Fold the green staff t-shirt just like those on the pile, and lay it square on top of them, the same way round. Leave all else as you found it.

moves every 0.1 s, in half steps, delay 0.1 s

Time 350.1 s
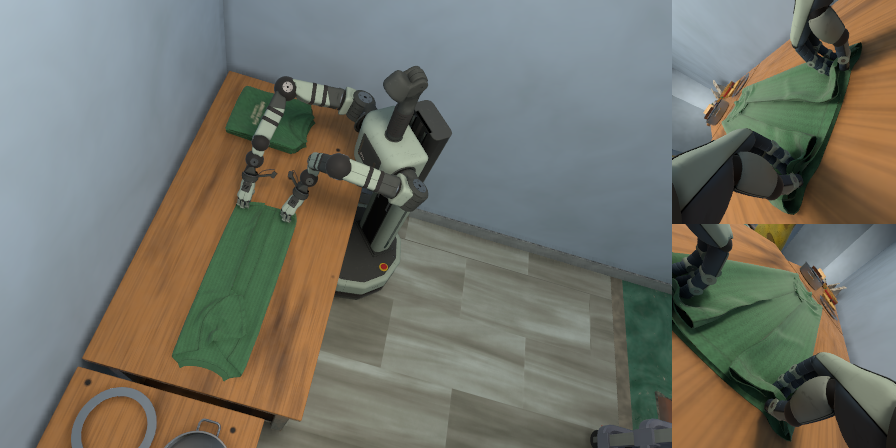C561 R480920490500600499466499406009t513528605i518550606m504550605r490548602e513835569 L520921481499600499561501579008t513470605i518450606m503449606r490452602e558821473

Rt500507499i500498499m500495500r500494500 Lm500506499r500505500
Rt500508499m500494500r500494500 Lt500498499m500506499r500505500
Rt500506499m500494499r500494499 Lt499499499m500506499r500505500
Rt501511496i500494498m500497498r500497499 L503504502m500504499r500505500
Rt503527487i499484494m500493495 Lt501481493i499510496m501504497r500501500
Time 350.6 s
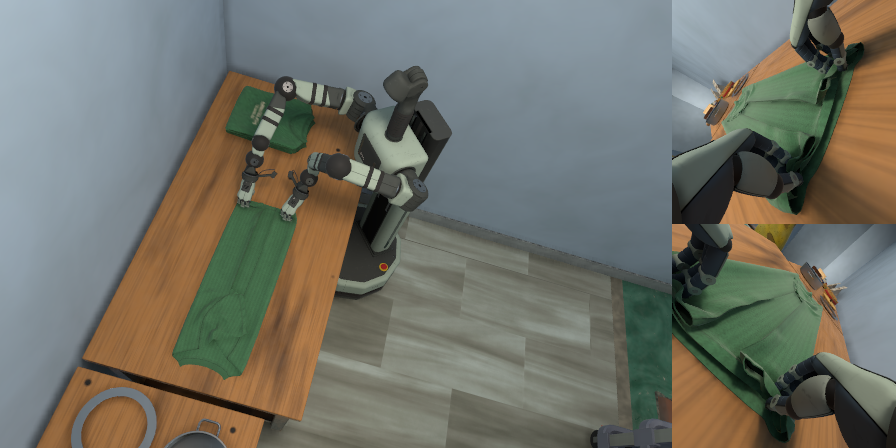C561 R480920490500600499466499406003t513531606i518548605m503545606r489540603e513835569 L520921481499600499561501579005t514470605i518451606m503455606r489459603e558821473

R502506504t505540476i498476489m501489493 Lt503467483i499518492m501508495
Rt506542472i497475487m501487493 L504504500t505460473i498523487m501511493
Lt505462474i498523488r500499500
hold
L504504500t505464475
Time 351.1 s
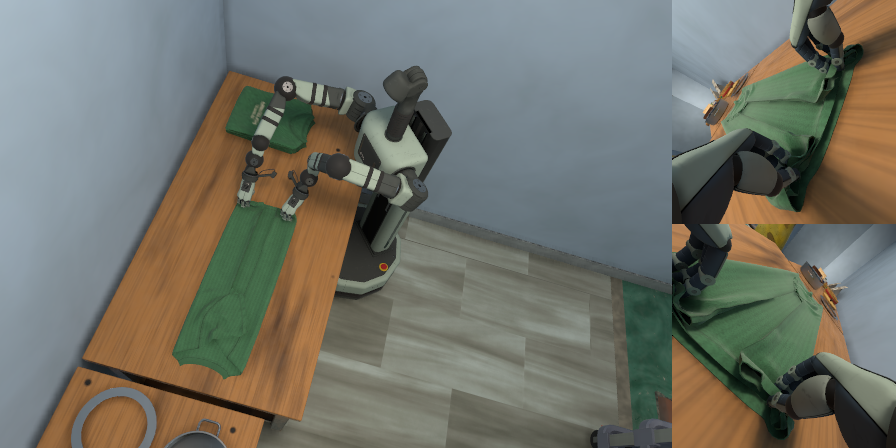C561 R480920491500600499466499406000t513534605i518546605m504545605r489540602e513835569 L520921482499600500561501579000t514463604i518452605m503456604r489459602e558821473

R503508502
Lt506464475
hold
R502506504
L503506499
hold
R503508502
L505504499
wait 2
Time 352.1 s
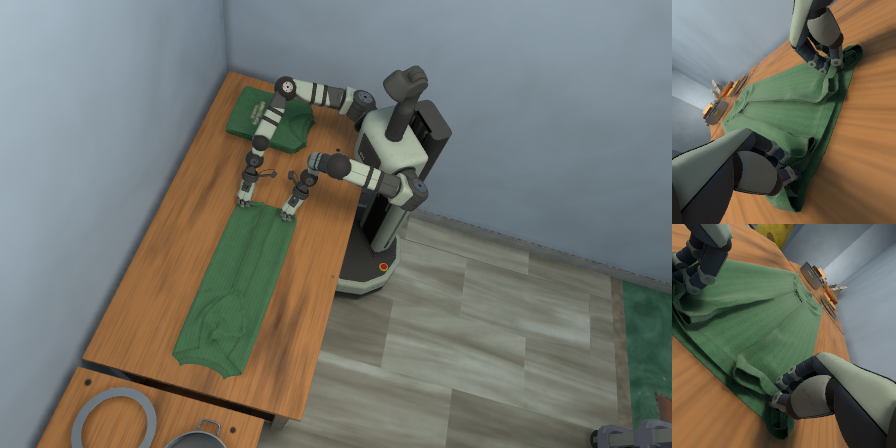C561 R480920491500600499466499406000t513534605i518546605m504545605r489540602e513835569 L520921482499600500561501579000t513463604i517452605m503456604r489459602e558821473

hold
R502506504
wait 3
R503496502508500498500 L503494499508498495500
R502484504516500496500 L504484500513498494500e502490457
R502472501519502495500 L504472500517500494500
R503464502519502495500 L504466500519500495500
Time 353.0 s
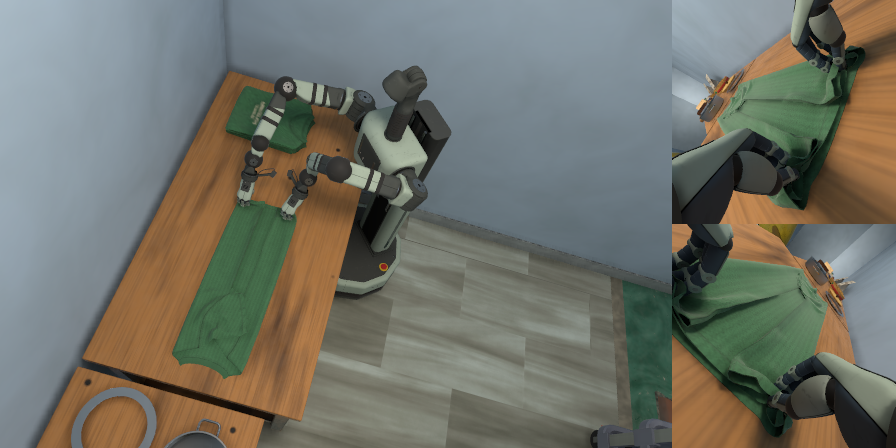C561 R480918491502600506466507406000t513534605i518546605m504545605r489540602e513833567 L520919482502600506561494579000t513463603i517452605m503456604r489459602e558819469

R505458503521500496500 L505458503522500494500
R503456507524500495500 L506458506523500493500
R501454505525500494500 L503456507525500494500
R501452505526500492500 L504454505526500492500
R503450507527500493500 L506452506527500493500t506465475
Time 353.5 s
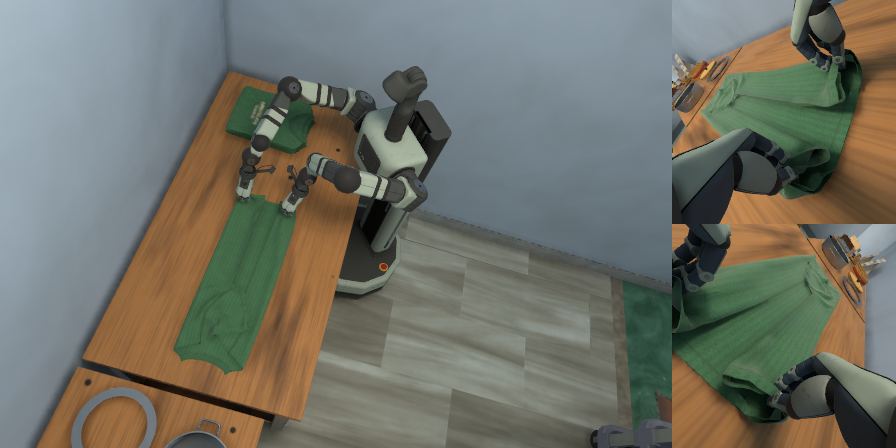C561 R481907493507596526467527410000t513535605i518546606m504545605r489540602e516823558 L521908484508596526560475576000t513462603i517452605m503456604r489459602e563811455

R505450508527500493500 L507450509527500493500
R507450509527500493500 L506450510528500491500
R506450510528500491500 L504452509528500491500
R505450512528500491500 L504454509526500492500
R504452509527500493500 L506454510526500492500
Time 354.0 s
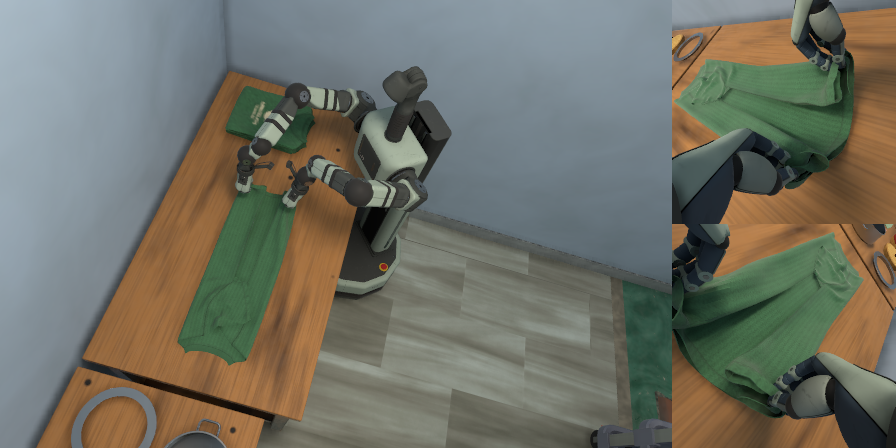C561 R482894496514586549470551419000t513536604i518546606m504546606r489540602e522815543 L522895487514586549557453567000t513462603i517451605m503456604r489459602e570807441

R506456510525500494500 L505454512526500492500
R506458510524500495500 L505458512523500493500
R505460512522500494500 L505462512522500494500
R505464512520500493500 L503466511520500493500
R504468509516500496500t507537474i497475486 L504470509517500494500
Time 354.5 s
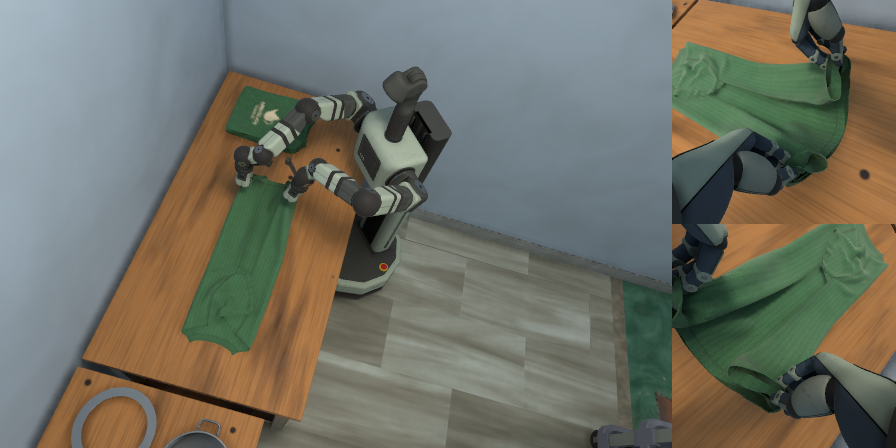C561 R482883499519573566474569432000t512537604i519547606m504548607r489539602e531815527 L523883490519573566554436555000t513462603i517451605m503456604r489459602e576806432

R505476508515500498500m500483491 L504474509514500497500e505512480
R505484508 L503484507508500498500e501510487
R504494505
R501500505501500498500 L501500503
hold
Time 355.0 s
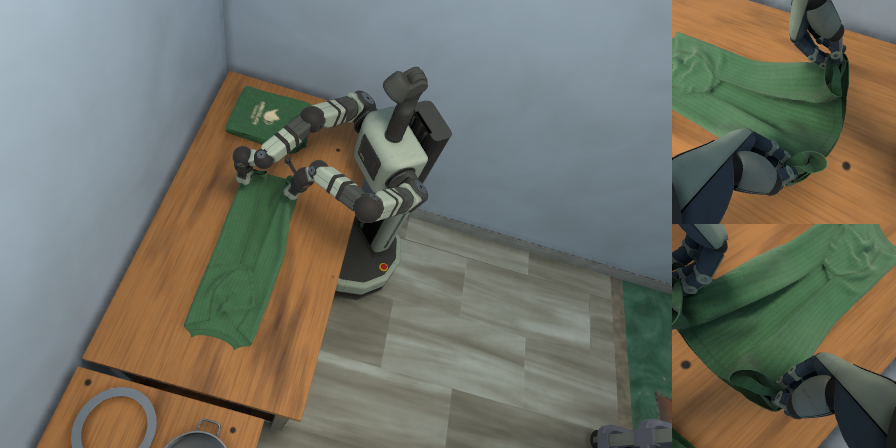C561 R483878500520566572475575438000t510538603i518546606m504550608r489539602e535817520 L523879491521566572552430549000t513461603i517451605m503456604r489459602e577807428

R502500504
hold
hold
R503500507 L502500504
R504500509 L503500507
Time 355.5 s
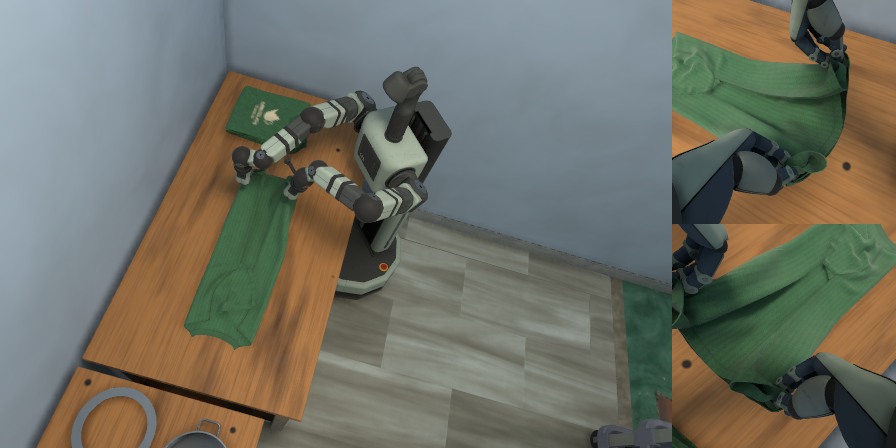C561 R483878500520566573476575439000t507538603i518544605m504550608r489539602e535818519 L523879491521566572552430549000t513461603i517451605m503456604r489459602e577807428

L501500505
hold
hold
R503500502
hold
hold
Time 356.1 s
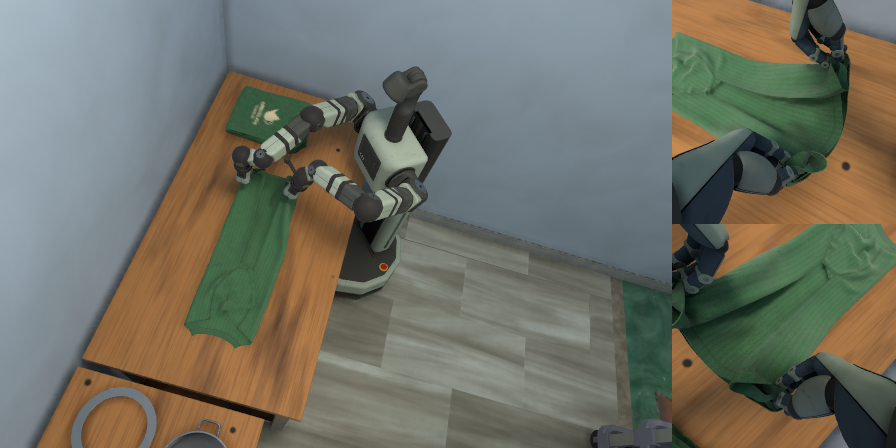C561 R483878501520566572475575439000t507538603i518544605m504550608r489539602e535817520 L523879492521566572552430549000t513461603i517451605m503456604r489459602e577807428

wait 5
Le492518493
Le488528488
R504504505497500501500 L504504505499500502500
R503512511492500502500e484498519 L506510510495498504500
R506518517489500503500 L508518514490498506500
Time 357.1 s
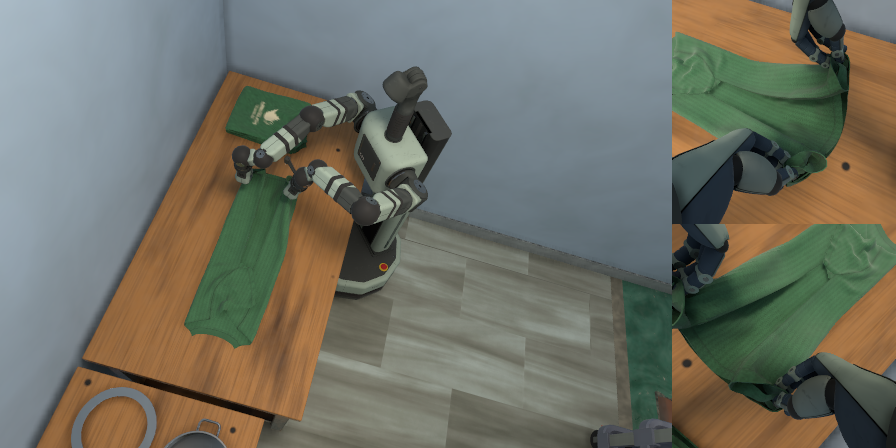C561 R483879501520566572475575438000t507538603i518544605m504550608r489539602e535817520 L523879492521566572553431549000t513461603i517451605m503456604r489459602e576811427

R507524520489500503500 L509524517488500505500
R506528522488500505500 L508528518488500505500
R506532522486500503500 L509530520486500503500
R507534523485500505500 L509532520486500503500
R507534523484500504500 L509534520485500505500
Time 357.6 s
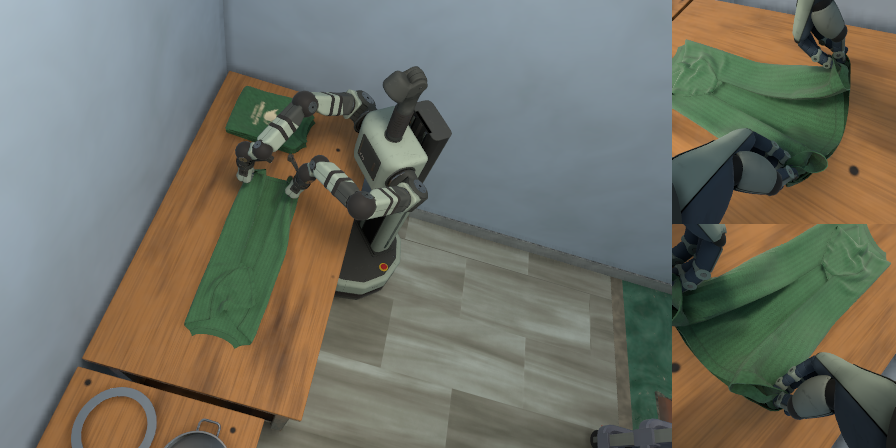C561 R484886505518574565473567431000t507539603i518543605m504550608r489539602e528812534 L525886495518574565555438556000t513461603i517451605m503456604r489459602e572810432

R507536523484500504500 L511538521484500504500m501510495
R507538523484500504500 L511538521484500504500
R508540521484500504500 L510538522483500506500
R507540520483500506500 L509538520483500506500
R507542520483500506500 L510540518483500506500
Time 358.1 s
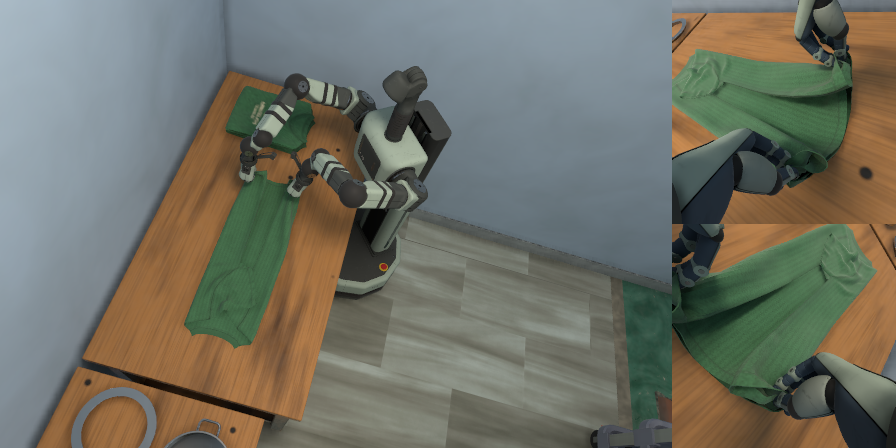C561 R484896510515583553471555422000t507539603i518543605m504550608r489539602e521813553 L527897501514583553557449564000t514461603i518452605m507456604r489459602e566811443

R507540520482500503500 L510540518483500506500
R508538518482500503500i498479488e485532556 L510540518484500504500
R506538517484500504500 L510538515484500504500e479526550
R505538515485500505500 L508536514485500505500e480532546
R505534512485500505500 L507534511485500505500e483528544
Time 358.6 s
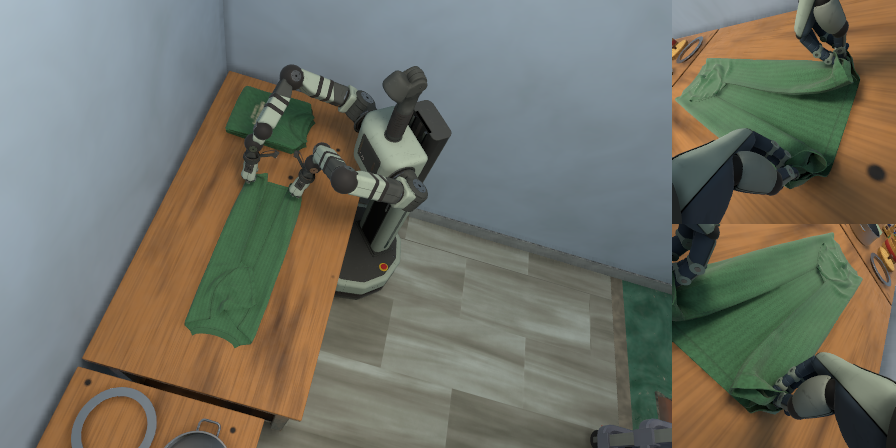C561 R485907515511591539469541414000t507539603i518543604m504550608r489539602e517819569 L529908505511591540559462572000t514461603i518452605m507456604r489459602e560815458

R506532510486500503500 L508532510485500505500
R506530510486500503500 L508528507488500505500
R504526509489500503500 L508526507491500504500
R504522505489500503500 L505522503491500504500
R502516501 L503516502491500504500
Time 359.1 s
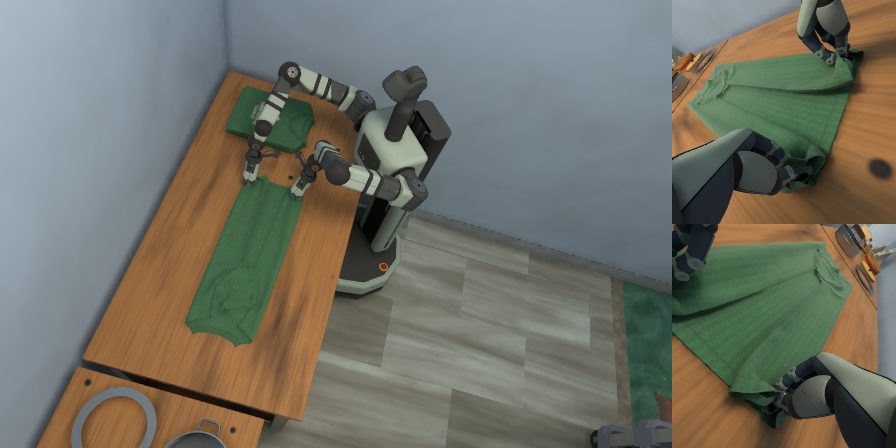C561 R485916518508596528467529410000t507539603i518543604m504550608r489539602e516825578 L530917507508595529560473575000t514461603i518452605m507456604r489459602e557821469

R503508502
R503502499499500502500 L503502499
R503500499
hold
hold
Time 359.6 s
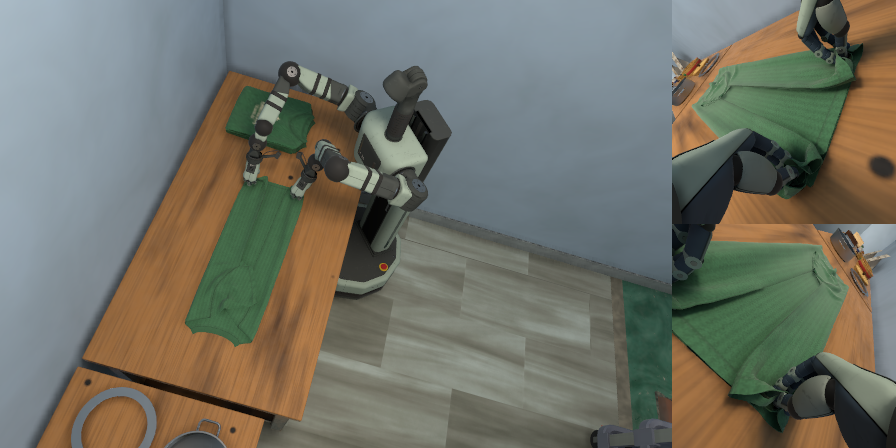C561 R485918518506597524467525409000t507539603i518542604m504550608r489539602e516827580 L530919507506597525560477576000t514461603i518452605m507456604r489459602e557822473

hold
L502500497
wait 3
R503500502t511532479i498482490m500483491r500501501 L503498499t505469479i498522489m498509495r500499500
R504498505t508514493i499496497m499494495r499509501 L503496502t502487492i499509495m497499498r500492501
R505496508t506487501i500514500m499508497r499517501 L504496505t499513501i500492500m497485501r500483501
